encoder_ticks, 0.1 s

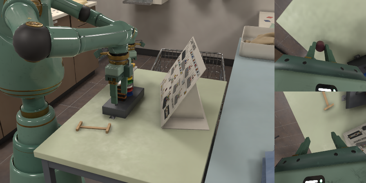R joints 70 84 -77 125 -129 99 45, 336 -383 202, 0 0 -100, 55 83 0, 72. L joints 60 34 -78 80 92 -93 -100, 494 215 45, 1 0 -100, 12 -99 0, 29. Torso joints 411. Base. Camera 189 -1278 662, 20 87 -44, 97 -23 0
2845,3005,1170,3472,581,3177,2556,72,2736,2439,1163,2953,3092,992,908,29,411,0,0,2048

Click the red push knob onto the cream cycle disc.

2845,3005,1170,3472,581,3177,2556,72,2771,2455,1163,3011,3137,937,925,10,411,0,0,2048
